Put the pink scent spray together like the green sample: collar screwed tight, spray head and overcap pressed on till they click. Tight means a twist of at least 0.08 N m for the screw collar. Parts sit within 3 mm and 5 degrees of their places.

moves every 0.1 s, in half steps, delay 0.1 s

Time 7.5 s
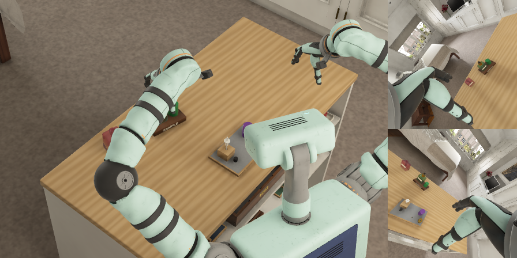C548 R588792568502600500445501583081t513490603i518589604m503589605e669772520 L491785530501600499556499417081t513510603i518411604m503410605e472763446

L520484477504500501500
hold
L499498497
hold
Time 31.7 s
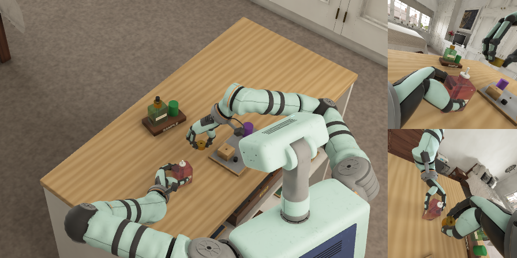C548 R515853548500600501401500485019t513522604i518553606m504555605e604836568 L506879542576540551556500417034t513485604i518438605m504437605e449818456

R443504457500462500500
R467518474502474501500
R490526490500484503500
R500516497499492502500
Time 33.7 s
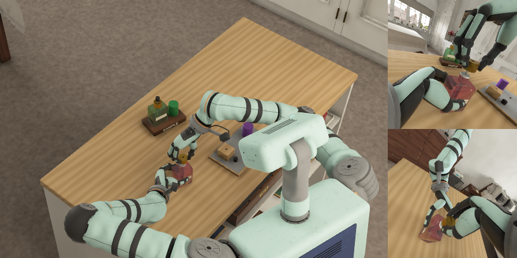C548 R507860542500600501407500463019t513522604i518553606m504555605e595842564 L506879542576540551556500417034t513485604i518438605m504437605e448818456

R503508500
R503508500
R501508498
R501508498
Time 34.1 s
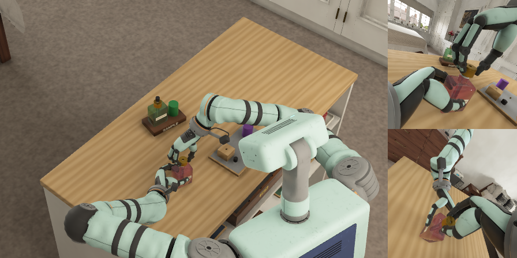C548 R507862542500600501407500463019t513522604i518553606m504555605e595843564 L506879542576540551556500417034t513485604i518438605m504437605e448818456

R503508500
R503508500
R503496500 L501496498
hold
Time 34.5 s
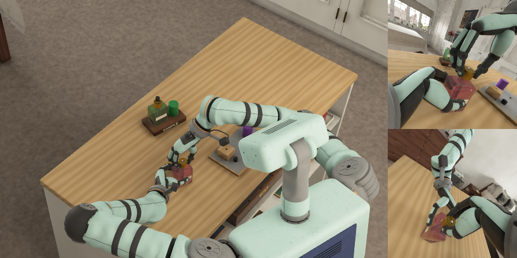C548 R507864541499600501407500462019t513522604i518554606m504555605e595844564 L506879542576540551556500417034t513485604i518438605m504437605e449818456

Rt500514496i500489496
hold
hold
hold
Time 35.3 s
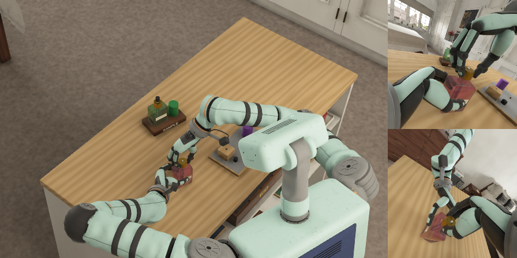C548 R507864542500600501407500463019t512523604i519553605m504556605e595844564 L506878542576540551556500417034t513485604i518438605m504437605e448818456

R501502498
R503500500t502514496
hold
hold
R503500500500528500500 Lt502476493m499509497
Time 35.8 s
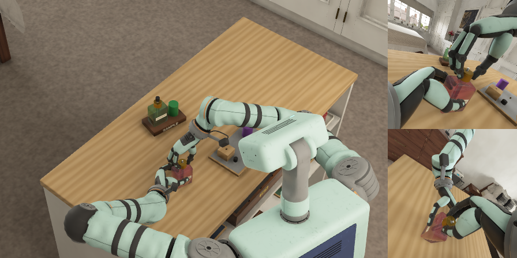C548 R507865541500600501407500463019t512523604i519553605m504556605e595844564 L506879542576540551556500417034t513484604i518438605m504437605e448818456

R503500500500558500500
R503500500502576501500e502490504
R503500500502588501500t503514496i498489496
R502500501500594500500
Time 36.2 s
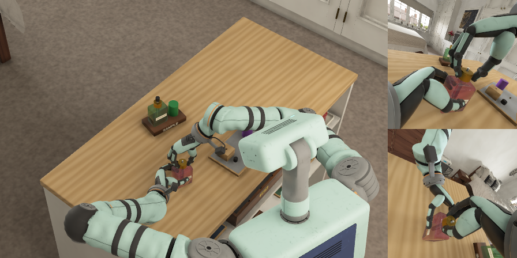C548 R506865541500600501400500498019t512523604i519553605m504556605e596842565 L507878542576540551556500417034t513484604i518438605m503437605e449818456

R500500500500596500500
R502500501500596500500e447466484
R503500500500594500500
R503500500502594501500
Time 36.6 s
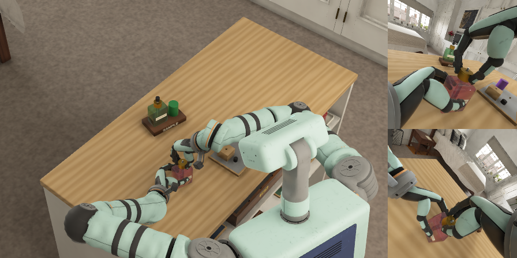C548 R506865542501600500430500571019t514523604i518554605m504555605e585832562 L507878542576540551556500417034t513484604i518438605m503437605e449818456

R503500500503592500500
R504500501501576498500e444420468
R504500501500556500500e459426471
R504498501500532500500
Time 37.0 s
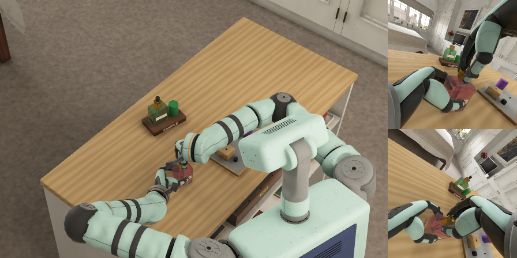C548 R505865542501600501484500599019t514522604i518554605m504555605e573815557 L507878542576540551556500417034t513485604i518438605m503437605e449818456

hold
hold
R503496500500500500500
hold
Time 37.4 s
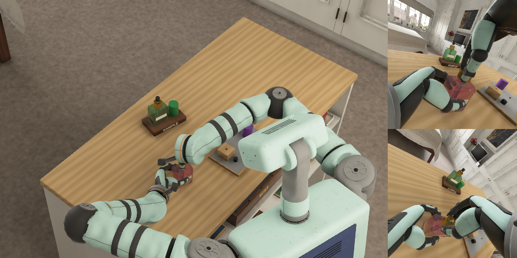C548 R505865543501600500494500600019t514522604i518554605m504554605e572813556 L507878542576540551556500417034t513485604i518438605m503437605e449818456

R503498500
Rt499515496
R503496500500500500500
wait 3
Ri499490497
R504498498500494500500t500507498i500495498m500498499
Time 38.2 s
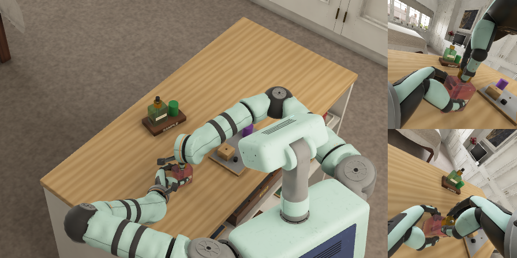C548 R505865543501600500495500600019t514522604i518553605m504554605e572812555 L507878542576540551556500417034t513485604i518438605m503437605e449818456

R504500498500488500500t500499500i500501500m500501500
R504500498500472500500
R505500496500450500500t499499500i500502500m500502500
R505498496500424500500t499498500i500502500m500502500
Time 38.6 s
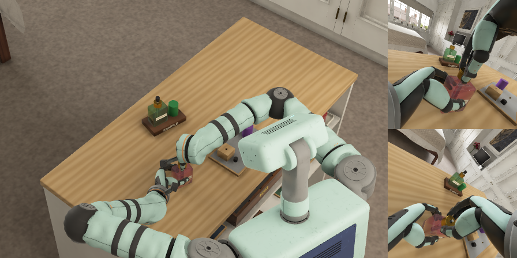C548 R505865542501600501479500598023t514520604i518555605m504556605e576818559 L506878542576540551556500417034t513485604i518438605m503437605e448818456

R502498497500402500500t500497500i500502500m500504500
R504498498500392500500t500497500i500502500
R504498498499390502500e571576521
R504496498499390502500
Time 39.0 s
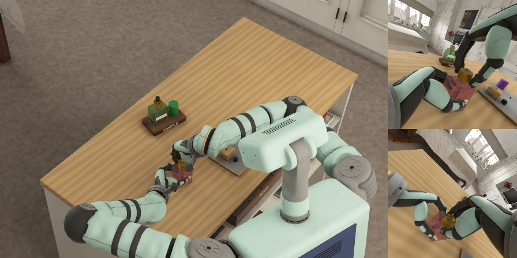C548 R506866542502600501426501567028t514518604i518559605m504559605e587831564 L506878542576540552556500417034t513485604i518438605m503437605e448818456

R503496500500392503500
R503496500500392503500
R504496501499390502500m500501500e500528493
R504496501499392502500
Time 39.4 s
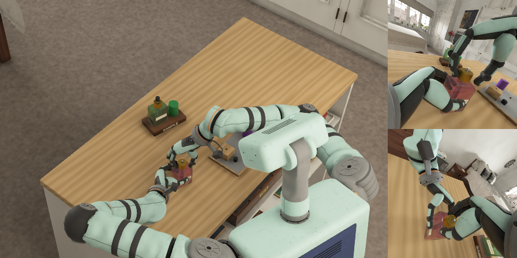C548 R507866541501600502402501480030t514517604i518559605m504560605e596841565 L506878542576540552556500417034t513485604i518438605m503437605e448818456

R503496500499392502500
R502496501499392502500 Lt501476494m501509498
R503496500498392499500i500501500
R503496500500392500500t499500500
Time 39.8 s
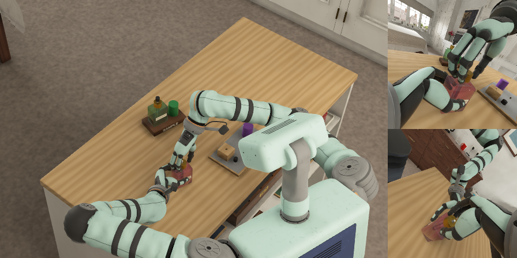C548 R508866542499600501448500414031t514517604i518559605m504561605e585839561 L506878542576540551556500417034t513485604i518438605m504437605e448818456

R502496501500398500500i499501500
R502496501501424498500
R500496503503452500500t500501500
R502498501503476500500i500501500
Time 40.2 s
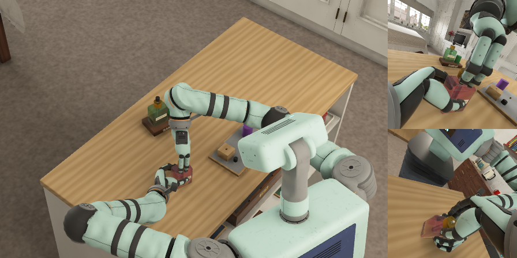C548 R507865543499600499512499401031t513517604i518560605m504561605e571831554 L506878542576540551556500417034t513485604i518438605m504437605e448818456

hold
hold
hold
hold
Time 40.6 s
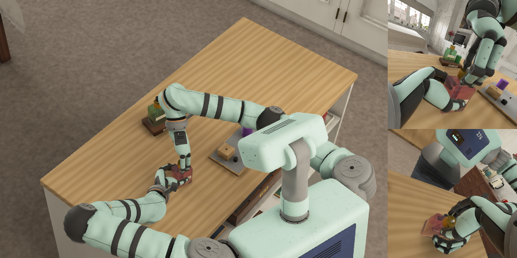C548 R507866543499600500519500402031t513518604i518561605m504561605e570831554 L506878542576540551556500417034t513485604i518438605m504437605e448818456

hold
R506496499
hold
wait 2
R504498498500502500500t500505500i500495500m500495500
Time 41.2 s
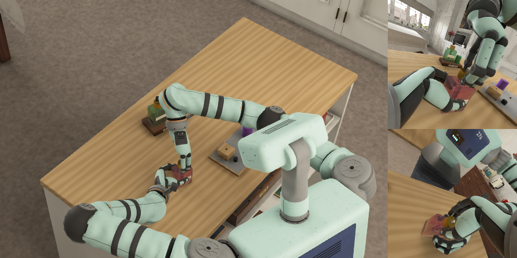C548 R508865543499600500518500402031t513518604i518561605m504561605e570831554 L506878542576540551556500417034t513485604i518438605m504437605e448818456

R504498498500510500500
R503496500500532500500i500495500m500495500
R503496500500556500500t499500500i500499500m500499500
R504498498500580500500t501508498i500496499m500497499e560544530
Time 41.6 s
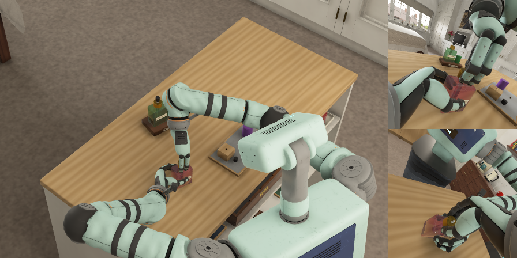C548 R508865542500600501495501400023t513521605i518556605m503557606e576834557 L506878542576540551556500417034t513485604i518438605m504437605e448818456

R506498499500598503500t502516495i500491497m500495497
R506498499500604503500t502520493i499487496m500493497
R503498500499604502500m500492497
R501496498499604502500i499488496m501490497
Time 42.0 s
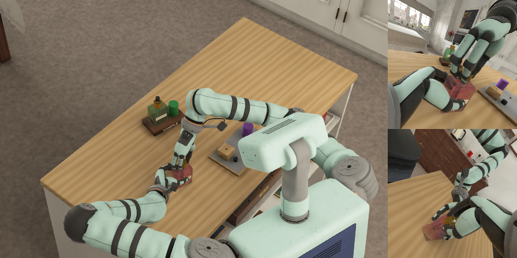C548 R508866542500600502434501425018t513525603i518555605m503558605e588840562 L506878542576540551556500417034t513484604i518438605m504437605e448818456

R503496500499604502500t501516495m501490497e543500516
R503498500500604503500
R501498498500604503500
R503498500499604502500e483476500
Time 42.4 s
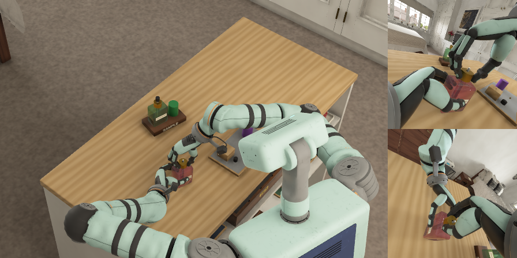C548 R507866541500600501400500504018t513525604i518554605m504557605e598838566 L507878542576540551556500417034t513484604i518438605m504437605e448818456

R502498501500604500500
R500498500501606498500
R502498501503606500500
R503498500503606500500
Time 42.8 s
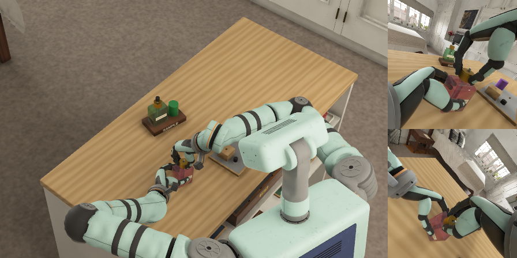C548 R506866542501600500433500575018t513525604i518554605m504557605e586828564 L507878542576540551556500417035t514485604i518438605m504437605e448818456

R503498500503600500500
R504498501503582500500
R504498501503560500500
R504498501501532498500 L500498500
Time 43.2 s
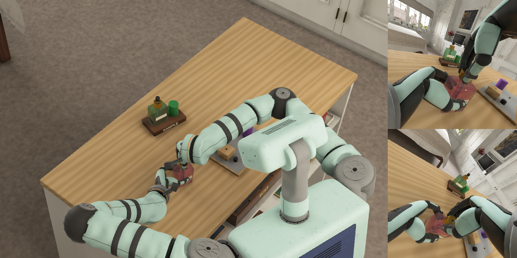C548 R506866542500600501489499599018t514525604i518554605m504557605e573813556 L507878542576540551556500417035t514485605i518438605m504438605e449818456

Rt498517494
R507498500500502500500
hold
hold
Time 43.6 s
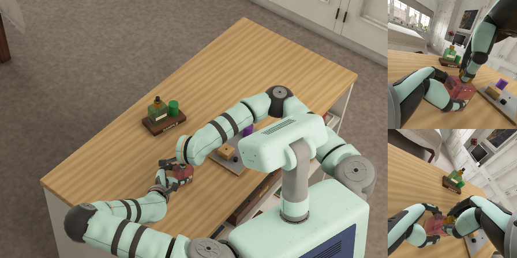C548 R506865542500600500494500600018t514525604i518554605m504557605e572812556 L507878542576540551556500417035t513485605i518438605m504438605e449818456

R503498500500500500500
hold
hold
hold
R506498499501496498500t498514495i499490497m500492497
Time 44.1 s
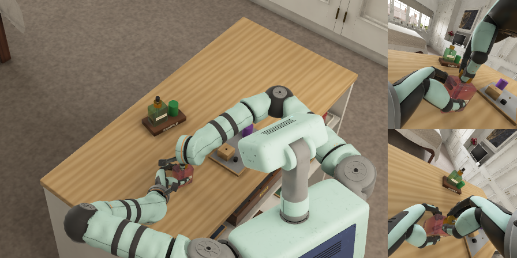C548 R505866542500600500494500600018t514525604i518554605m504557605e572812556 L507878542576540551556500417034t514485605i518438605m504438605e449818456

R506498499501490498500t499506498i500496499m500497499
R506498499501474498500t500499500i500501500m500501500
R506498499501452498500t500499500i500501500
R506498499498426499500t499498500i500501500m500502500
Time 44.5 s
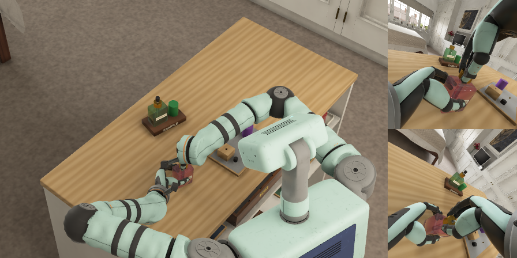C548 R506866542501600501479499598021t515524604i518556605m503558605e576816559 L507878542576540551556500417034t514485605i518438605m504438605e448818456

R506498499498406499500t499498500i500501500m500502500
R507498500500396500500t499497500i500501500m500503500
R507498500502392501500i500501499
R506498499502392501500
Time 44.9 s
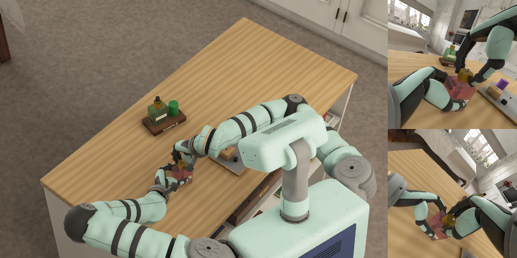C548 R506866541501600500427501568026t514522604i518560605m503560605e588829564 L506878542576540551556500417034t513485605i518438605m504438605e448818456

R504498501500394500500e545548505
R503498502499394502500i499499500
R502498501499392502500i499499500
R502498501499392502500i499498500
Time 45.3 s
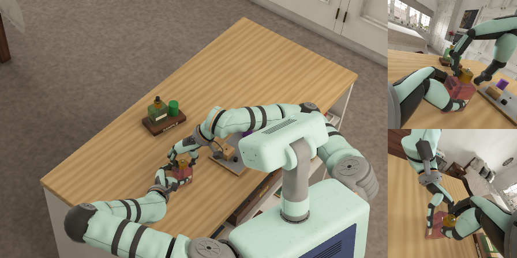C548 R507866541501600502400501494028t514520604i518560604m503562606e598839566 L506878542576540551556500417034t513485605i518438605m504438605e448818456

R502498501498394499500e458510483
R503498500498394499500i500499500
R501498498500396500500
R501496498500396500500i501500500
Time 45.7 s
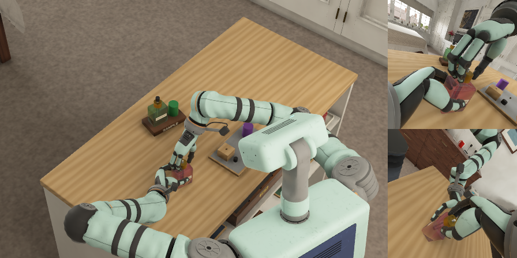C548 R508866542499600501444500417028t514520604i517559605m503561606e586839562 L506878542576540551556500417034t513485605i518438605m504438605e448818456

R503496500500398500500t500499501i500501501
R502496501500416500500t499498501i500502501
R500496500501442498500
R503496500503468500500i500501500
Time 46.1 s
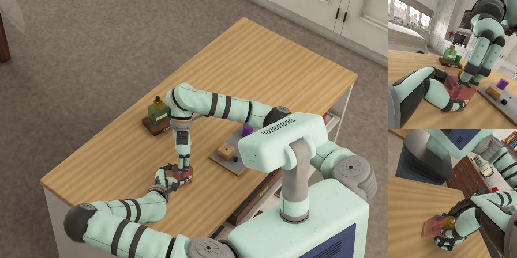C548 R508866543498600499505499400029t513519605i518560605m503561606e574833556 L506878542576540551556500417034t513485605i518438605m504438605e448818456

hold
hold
hold
R504496498501504498500t500504500i500497500m500497500
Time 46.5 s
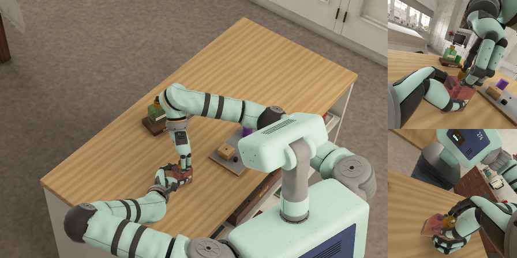C548 R508866543499600499519500402031t513518605i518561605m503561606e571831554 L506878542576540551556500417034t513485605i518438605m504438605e448818456

R504496498501512498500t500506500i500495500m500494500
R503498500500532500500t500506500i500495500
R504498498500556500500t500502500i500499500m500499500
R504498498500580500500t500507498i500497499m500499499 Lt502475493i499513497
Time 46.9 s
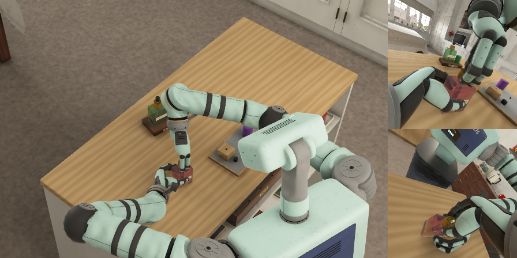C548 R508866542500600500501500400023t513521605i518556605m503557606e576834557 L506878542576540551556500417034t513485605i518438605m504438605e448818456

R504498498500596503500t502515495i500492497m500496498
R504498498500604503500t503521492i499488496m500493497e576538532
R501496498499604502500t503519493
R501496498499604502500t502519493i499488496m501491497
